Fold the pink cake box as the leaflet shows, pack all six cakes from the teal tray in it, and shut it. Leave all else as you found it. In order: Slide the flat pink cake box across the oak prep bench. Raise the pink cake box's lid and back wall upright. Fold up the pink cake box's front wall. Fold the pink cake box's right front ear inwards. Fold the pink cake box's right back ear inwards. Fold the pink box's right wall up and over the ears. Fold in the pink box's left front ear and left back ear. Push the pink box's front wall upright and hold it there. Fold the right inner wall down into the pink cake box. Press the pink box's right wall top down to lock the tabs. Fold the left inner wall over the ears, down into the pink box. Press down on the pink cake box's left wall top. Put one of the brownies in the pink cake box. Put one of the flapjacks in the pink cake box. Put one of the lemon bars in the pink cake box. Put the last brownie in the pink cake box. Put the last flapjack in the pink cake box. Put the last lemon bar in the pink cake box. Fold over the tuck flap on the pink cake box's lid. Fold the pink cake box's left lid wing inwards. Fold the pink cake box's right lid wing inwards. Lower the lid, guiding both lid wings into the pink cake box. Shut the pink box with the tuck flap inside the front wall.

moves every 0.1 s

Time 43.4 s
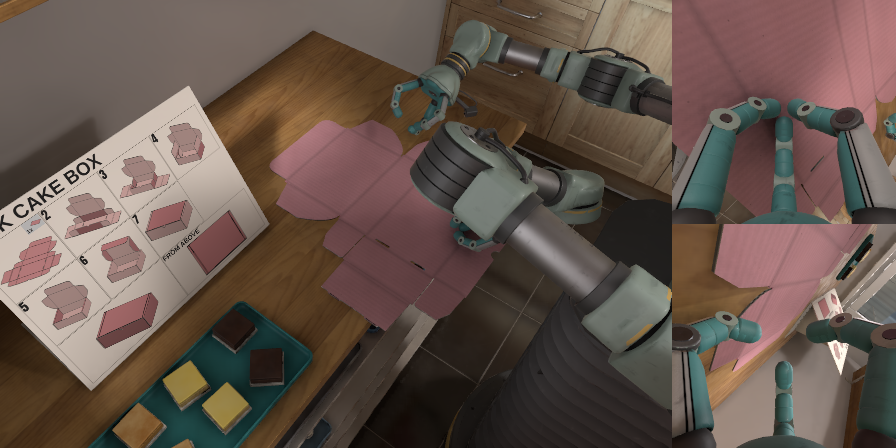C552 R540692470438548438469412464044t500469632i526515633m474515633e637661469 L562699406445577533434436539009t500513646i511494647m490494646e540616363

L500503498e502502502
L500504499
L500503499
L501503499
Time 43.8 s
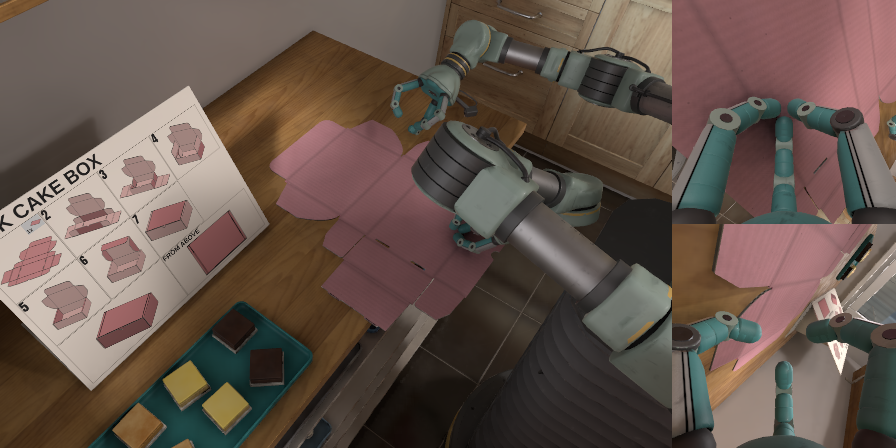C552 R540692470438548438469412464044t500469632i526515633m474515633e637661469 L562701406445577533434436539009t500513646i511494646m490494646e541617364

hold
L501502498
L500502498
L500503498m499498501
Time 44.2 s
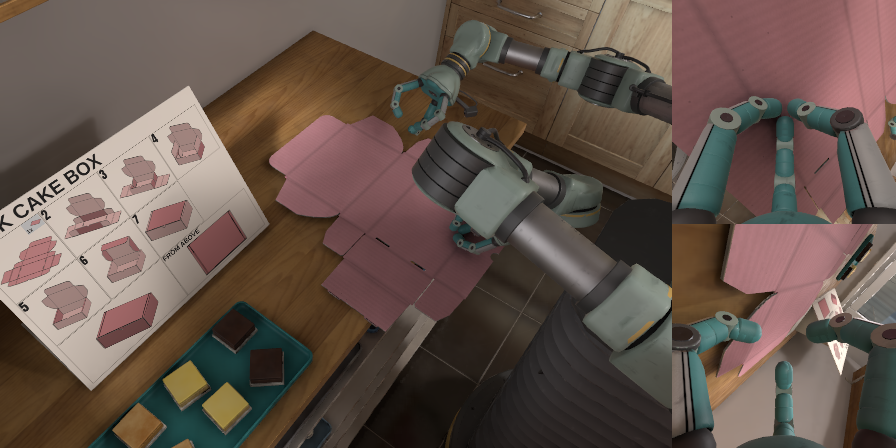C552 R540692470438548438469412464044t500469632i526515633m474515633e637661469 L562701405445577533434436539008t500513646i511495646m489495646e541617364

Li500498501
L500503499m499497501
L501503499i500497501
Li501497501
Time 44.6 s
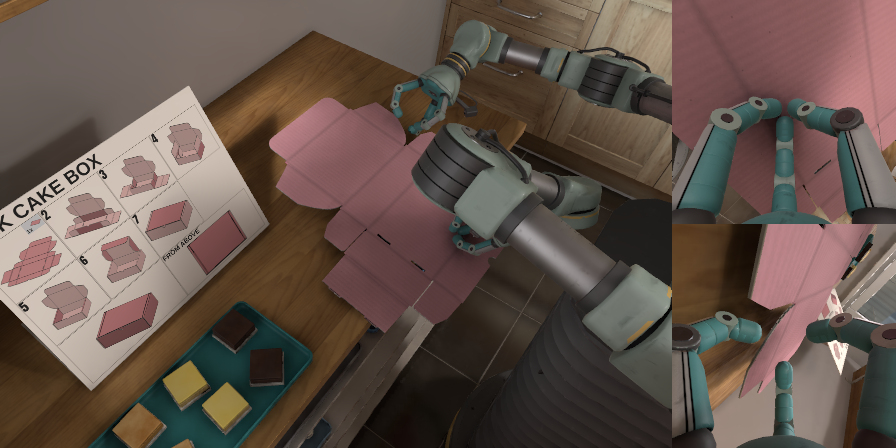C552 R540692470438548438469412464044t500469632i526515633m474515633e637661469 L562702405445577533434436539008t500513646i510495646m489495646e541618365

L501502498m499497501
Lm499497501
L501500498
Lm499497501
